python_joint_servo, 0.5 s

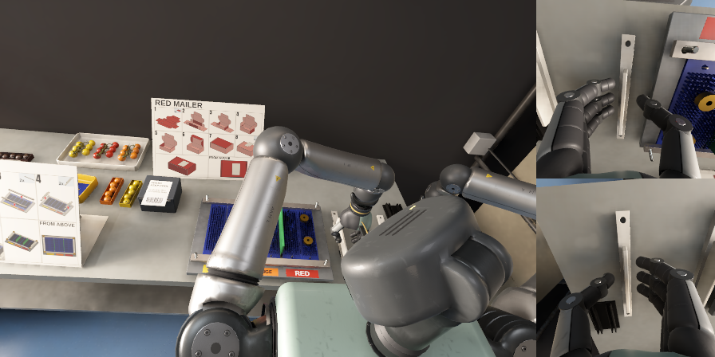R joints 130 57 -133 119 -71 16 57, 459 -318 47, 0 5 -100, 1 100 5, 31, tips 0 -25 145, 23 23 147, 0 24 146, -23 24 147. L joints 116 -10 -113 87 -61 27 99, 464 -137 48, -1 -5 -100, 1 100 -5, 31, tips 0 25 145, 23 -24 146, 0 -24 146, -23 -24 146. Torso joints 669. Base. Camera -83 214 806, 73 -9 -68, -2 -99 11
right.servo_j([2.273, 0.992, -2.317, 2.071, -1.236, 0.277, 1.003])
right.gripper.move(0.031)
right.move_thumb(0.000, -0.025, 0.145)
right.move_index(0.023, 0.023, 0.147)
right.move_middle(0.000, 0.024, 0.146)
right.move_ring(-0.023, 0.024, 0.147)
left.servo_j([2.029, -0.174, -1.964, 1.512, -1.063, 0.475, 1.720])
left.gripper.move(0.031)
left.move_thumb(0.000, 0.025, 0.145)
left.move_index(0.023, -0.024, 0.146)
left.move_middle(0.000, -0.024, 0.146)
left.move_ring(-0.023, -0.024, 0.146)
torso.move(0.669)
base.move(0.000, 0.000, 0.000)

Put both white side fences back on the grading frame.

right.servo_j([2.227, 0.995, -2.307, 2.067, -1.220, 0.245, 1.023])
right.gripper.move(0.024)
right.move_thumb(0.000, -0.021, 0.145)
right.move_index(0.023, 0.018, 0.147)
right.move_middle(0.000, 0.020, 0.146)
right.move_ring(-0.023, 0.019, 0.147)
left.servo_j([1.999, -0.187, -1.981, 1.496, -1.051, 0.453, 1.716])
left.gripper.move(0.023)
left.move_thumb(0.000, 0.021, 0.145)
left.move_index(0.023, -0.020, 0.146)
left.move_middle(0.000, -0.019, 0.146)
left.move_ring(-0.023, -0.019, 0.146)
torso.move(0.668)
